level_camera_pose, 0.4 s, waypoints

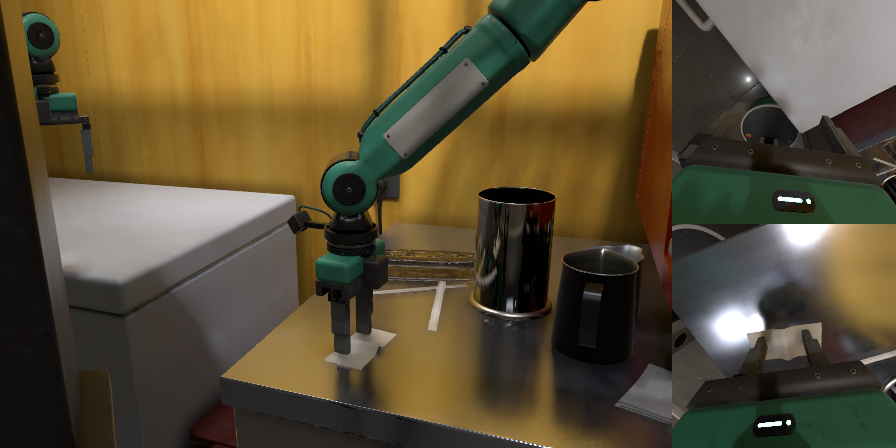R 15 358 711, 0 100 0, 48 0 87, 52. L -478 165 950, 0 100 0, 92 0 38, 110. Camera 376, -1 27 96, 100 2 0
R504589428500600500548500587052 L381541487500600500592500538110

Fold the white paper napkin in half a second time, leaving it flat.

R504587428501600500549500587110 L380541487500600500592500538110
